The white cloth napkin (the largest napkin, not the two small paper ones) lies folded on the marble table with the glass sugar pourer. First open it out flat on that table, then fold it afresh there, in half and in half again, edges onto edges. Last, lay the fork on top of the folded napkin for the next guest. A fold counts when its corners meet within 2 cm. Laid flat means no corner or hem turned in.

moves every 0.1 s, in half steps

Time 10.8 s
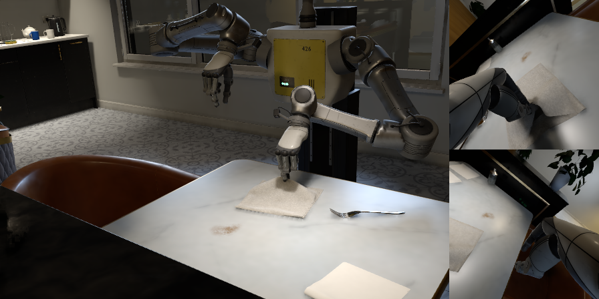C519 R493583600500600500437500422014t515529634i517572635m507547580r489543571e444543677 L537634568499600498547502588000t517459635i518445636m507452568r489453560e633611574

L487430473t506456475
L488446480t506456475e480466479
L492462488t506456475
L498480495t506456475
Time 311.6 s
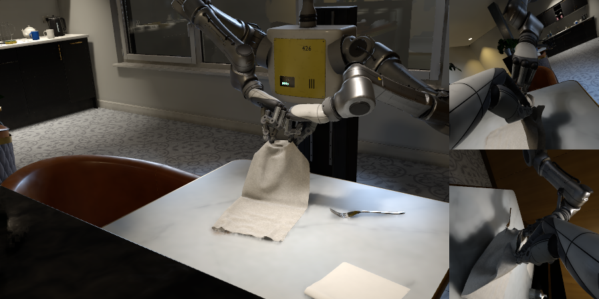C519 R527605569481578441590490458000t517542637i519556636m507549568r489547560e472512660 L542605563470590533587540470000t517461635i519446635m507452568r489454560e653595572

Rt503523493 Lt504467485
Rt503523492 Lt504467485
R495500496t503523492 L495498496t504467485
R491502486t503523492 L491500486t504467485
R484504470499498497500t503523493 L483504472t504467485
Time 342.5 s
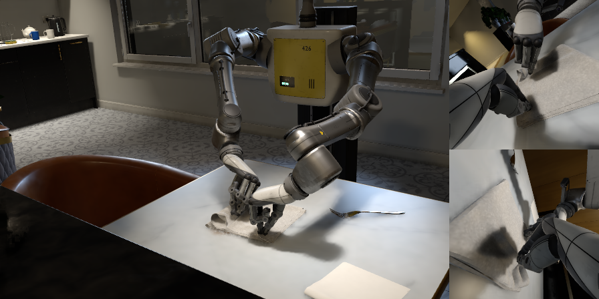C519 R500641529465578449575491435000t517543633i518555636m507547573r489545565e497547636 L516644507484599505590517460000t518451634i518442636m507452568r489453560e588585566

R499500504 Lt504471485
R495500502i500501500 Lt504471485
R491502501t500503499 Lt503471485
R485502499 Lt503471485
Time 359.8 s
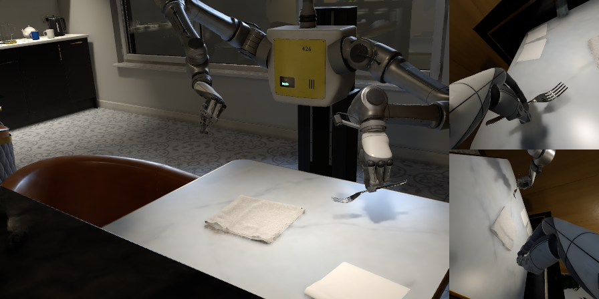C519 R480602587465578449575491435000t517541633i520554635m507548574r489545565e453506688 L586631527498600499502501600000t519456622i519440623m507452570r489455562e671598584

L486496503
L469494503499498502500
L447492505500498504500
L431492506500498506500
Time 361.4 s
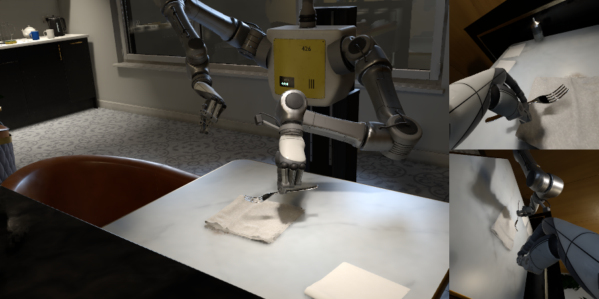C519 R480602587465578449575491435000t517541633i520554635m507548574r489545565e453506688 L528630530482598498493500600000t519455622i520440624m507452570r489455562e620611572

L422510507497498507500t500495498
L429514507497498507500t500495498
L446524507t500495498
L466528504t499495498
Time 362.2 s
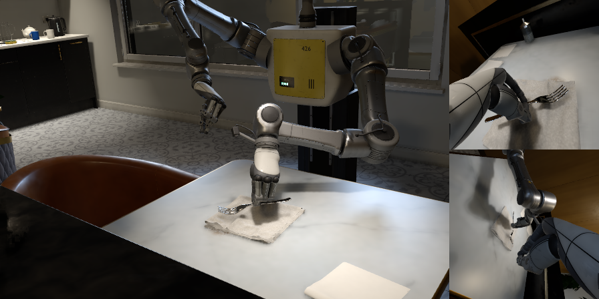C519 R480602587465578449575491435000t517541633i520554635m507548574r489545565e453506689 L512638531479598497491501600000t519455622i520440624m507452570r489455562e605614575

Lt499495498
Lt499495498
L501498503t499495498
L501502503t499495498
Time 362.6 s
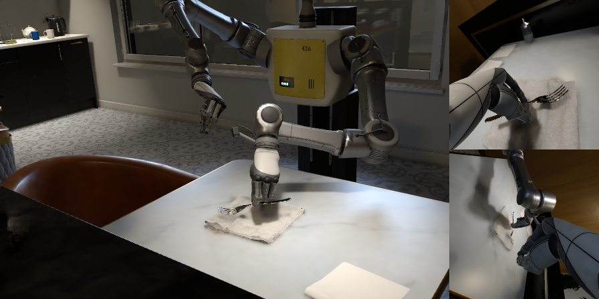C519 R480602587465578449575490435000t517541633i520554635m507548574r489545565e453506689 L512638531479598497491501600000t519455622i520440624m507452570r489455562e605614575

L502506501t499495498
L502514501t499495498e500500500
L502520501t499495498
L499520502t499495498
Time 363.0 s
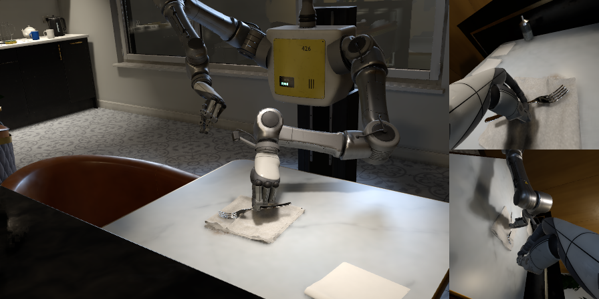C519 R480602587465578449575491435000t517541633i520554635m507548574r489545565e453506688 L512642531479598497491501600000t519455622i520440624m507452570r489455562e606615575

L499516502t499495498
L501512503t499495498i500505497
L502512501t499495498
L502508501t499495498
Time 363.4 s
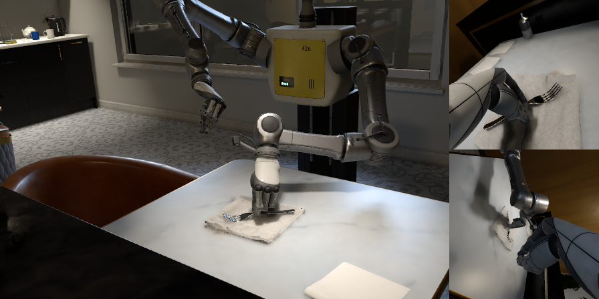C519 R480602587465578449575491435000t517541633i520554635m507548574r489545565e453506688 L512645531479598497491501600000t519455622i519440623m507452570r489455562e606616576

L501504503t499495498i501505498
Lt499495498
L499500502t499495498
Lt500495498
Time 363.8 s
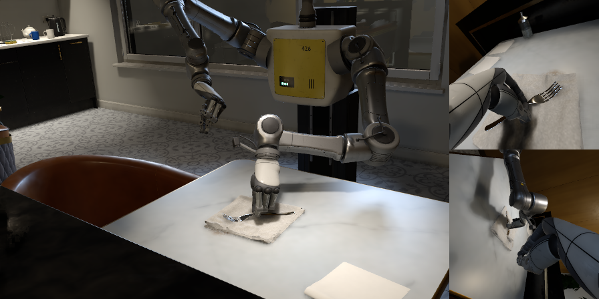C519 R480602587465578449575490435000t517541633i520554635m507548574r489545565e453506688 L512646531479598497491501600000t519455623i519441624m507452570r489455562e606617576

Lt500495498
Lt500495498
Lt500498499i501502499
Lt500501500i500499500
hold
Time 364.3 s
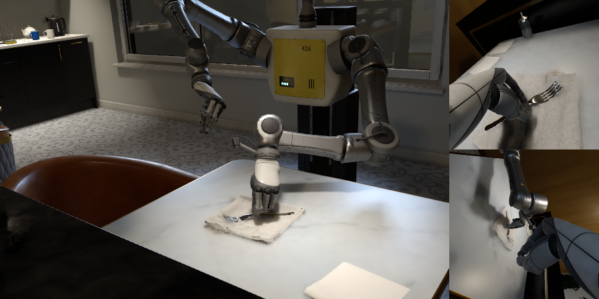C519 R480602587465578449575490435000t517541633i520554635m507548574r489545565e453506688 L512645531479598497491501600000t519455623i520440624m507452570r489455562e606617576

Lt500501500
Lt500501500i500499500
Lt500503500i500497500
Lt499507500i499494500m500500502r500501501
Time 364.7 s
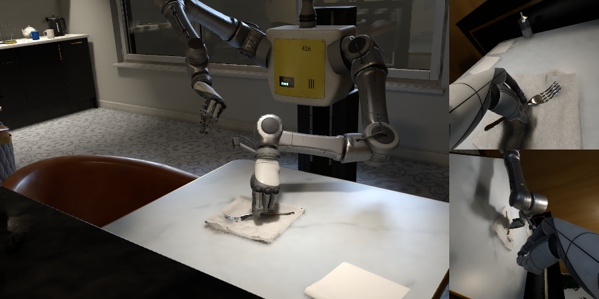C519 R480602587465578449575490435000t517541633i520554635m507548574r489545565e453506688 L512646531479598497491501600000t518457623i519439624m507452570r489455562e606617576

Lt498510500i498491500m500501506r500501505
Lm500500507r500501506
Li499497500m499500506r500501506
Li500501500m499500504r500501504
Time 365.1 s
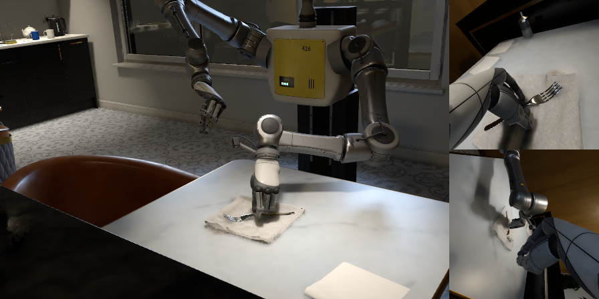C519 R480602587465578449575491435000t517541633i520554635m507548574r489545565e453506688 L512646531479598497491501600009t517467623i518430624m507453577r489456568e606617576

Li500501500
Lm500500502r500500502
Ri500503500
Lt500500499
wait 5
L501492503
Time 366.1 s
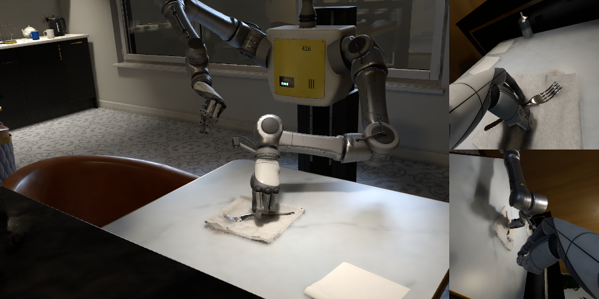C519 R480602587465578449575490435000t517541633i520554635m507548574r489545565e453506688 L512645531479598497491501600009t517467622i518430624m507453580r489457571e606617576

L501484503
L501472503
L502462501
L508452501
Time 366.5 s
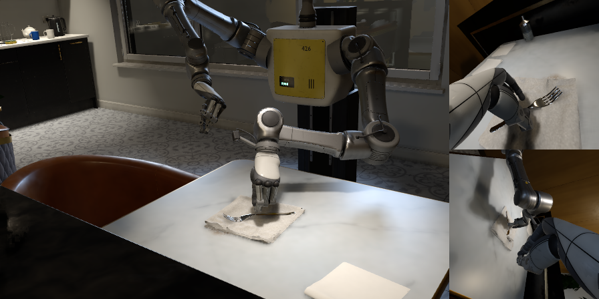C519 R480602587465578449575490435000t517541633i520554635m507548574r489545565e453506688 L513640531479598497491501600009t517467622i518430624m507453580r489457571e606615576

L517448500501504498500e509474482
L538448495500516496500
L561448491497526490500
L579448490496534488500
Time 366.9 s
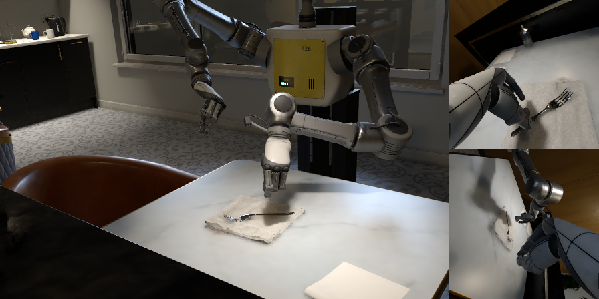C519 R480602587465578449575490435000t517541633i520554635m507548574r489545565e453506689 L522629529483599498504503600009t517467622i518431624m507453580r489457571e613610572

L583448489498536489500
L584448487498536489500
L583450489499536487500e590446488
L582450488499536487500
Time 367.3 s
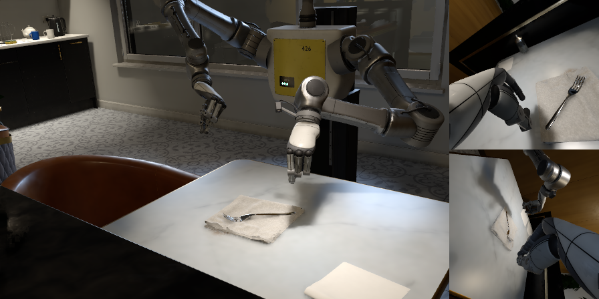C519 R480602587465578449575490435000t517541633i520554635m507548574r489545565e453506689 L539619527492600499530503595009t517467622i518431624m507453580r489457571e632601568

L582450488498534489500
L567458492497528490500
L549470495498520493500
L526482499500512496500
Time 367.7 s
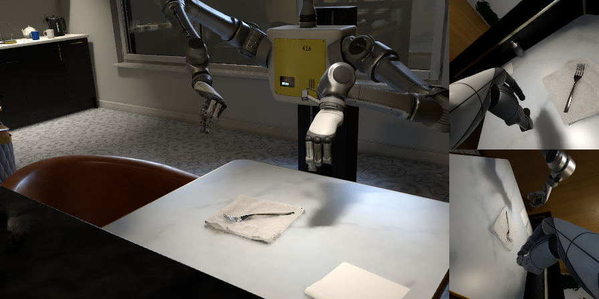C519 R480601587465578449575491435000t517541633i520554635m507548574r489545565e453506688 L552612525497600498547503588009t517467622i518431624m507453580r489457571e647591569

hold
L502496501
hold
hold
hold
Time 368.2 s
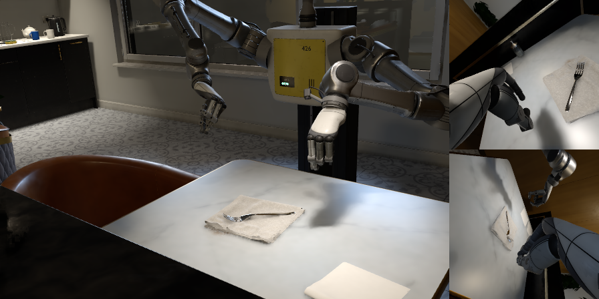C519 R480602587465578449575491435000t517541633i520554635m507548574r489545565e453506688 L553612525498600499548502588009t517467622i518430624m507453580r489457571e649590569

Rt501503499
Rt500497500i499509502m500500502r500499502
Rt498488500i498518502m500499505r500499505
Rt497484500i497523501m500500506r500499506
Rt498488501i497516500m500500504
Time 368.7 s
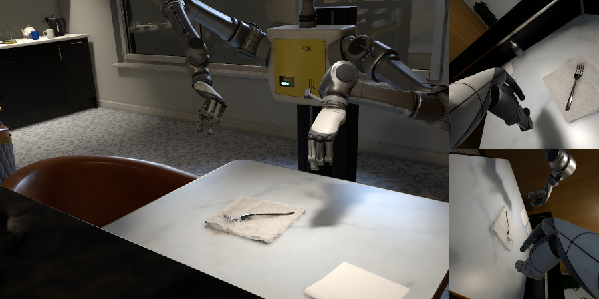C519 R480602587465578449575491435015t515528633i518573637m507547579r489543571e453506688 L553612525498600499548502588009t517467622i518431624m507453580r489457571e649590569

Rt499496500i498506499
Rt500501500
hold
Rt500502501
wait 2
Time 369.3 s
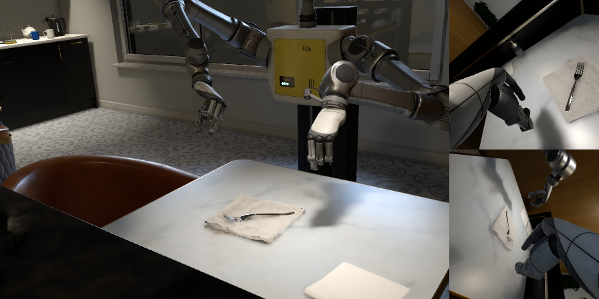C519 R480602587465578449575491435017t515528634i516575636m507547580r489543571e453506688 L553612525498600499548502588009t517467622i518431624m507453580r489457571e649590569

Rt500501500
Rt500501500
hold
Rt500501500
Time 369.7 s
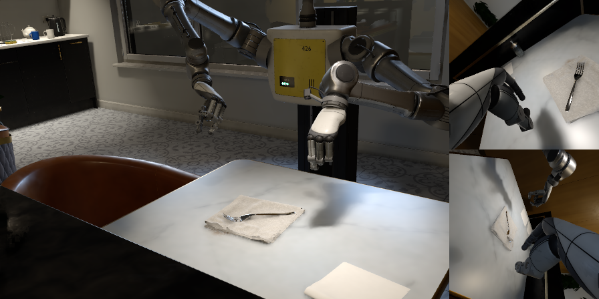C519 R480602587465578449575491435016t515529634i516575636m507547580r489543571e453506688 L553612525498600499548502588009t517467622i518431624m507453580r489457571e649590569

hold
hold
hold
hold
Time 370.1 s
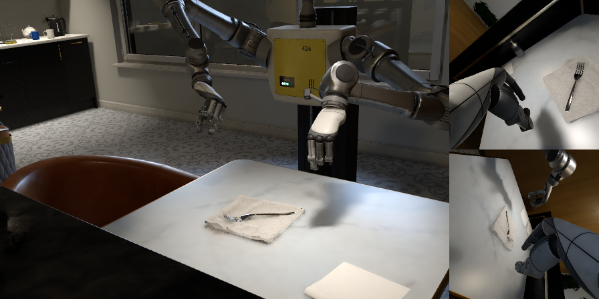C519 R480602587465578449575491435015t515529634i516575636m507547580r489543571e453506688 L553612525498600499548502588009t517467622i518431624m507453580r489457571e649590569

done
